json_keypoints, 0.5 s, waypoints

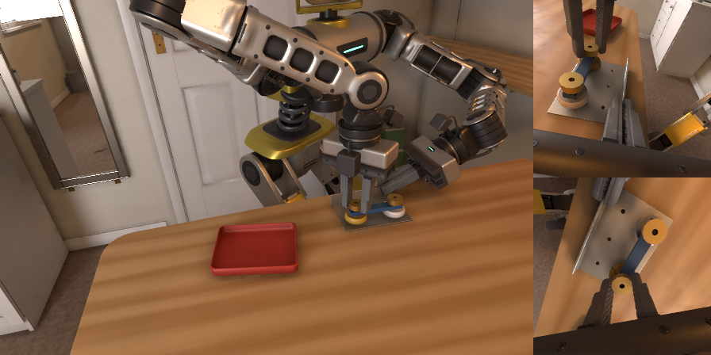R 322 -271 825, 0 0 -100, 99 14 0, 25. L 317 -165 802, -50 -74 -45, -83 56 0, 3. Base. Camera 612 -709 1189, -67 55 -51, 67 73 -9
{"right": {"points": [322.1, -271.5, 944.7, 299.4, -274.5, 824.8, 344.2, -268.4, 824.7]}, "left": {"points": [376.1, -75.3, 855.7, 307.2, -158.4, 802.1, 326.0, -171.0, 802.1]}, "base": [0.0, 0.0, 0.000]}

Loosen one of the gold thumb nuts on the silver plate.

{"right": {"points": [322.0, -271.3, 946.3, 291.8, -275.3, 826.4, 351.5, -267.2, 826.2]}, "left": {"points": [375.3, -75.0, 856.1, 307.8, -159.0, 802.2, 324.9, -170.2, 802.3]}}
